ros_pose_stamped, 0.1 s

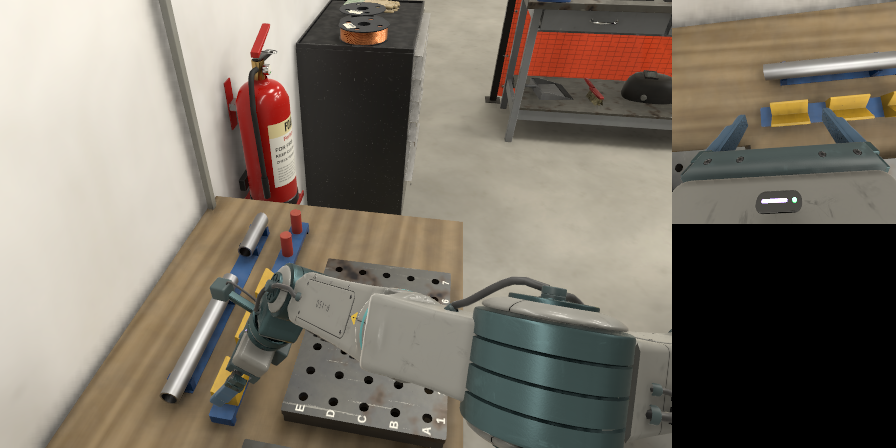R 683 9 950, 55 1 -84, 2 -100 0, 109. Base. Camera 407 406 1597, 19 -75 -63, -97 -23 -2
pose: {position: {x: 0.6826, y: 0.0089, z: 0.9499}, orientation: {x: -0.958, y: -0.012, z: -0.287, w: 0.004}}
gripper: {position: 0.1088}
base: {forward: 0.0000, left: 0.0000, turn_left: 0.000}

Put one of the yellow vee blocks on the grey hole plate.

pose: {position: {x: 0.6888, y: 0.0024, z: 0.9278}, orientation: {x: -0.958, y: -0.016, z: -0.287, w: 0.005}}
gripper: {position: 0.0840}
